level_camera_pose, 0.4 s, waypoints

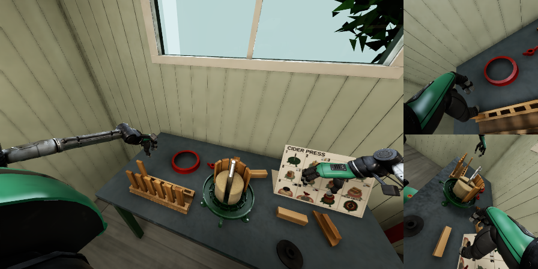R 466 499 324, 0 100 0, -86 0 51, 65, tips 15 6 124, 21 87 126, 4 87 126, -13 87 122, -27 89 109. L -270 505 544, 0 100 0, -12 0 -99, 35, tips 15 -21 124, 24 -72 125, 6 -72 125, -10 -40 66, -21 -39 59. Base. Camera 770, 0 58 81, 100 0 0
R616625331500600500414500551065t500500500i500500500m500500500r500500500l500500500 L433626386500600500488500401035t500500500i500500500m500500500r500500500l500500500 B500500500

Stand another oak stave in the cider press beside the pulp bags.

Rr500501500 L414633389500600500470500405035i500499500
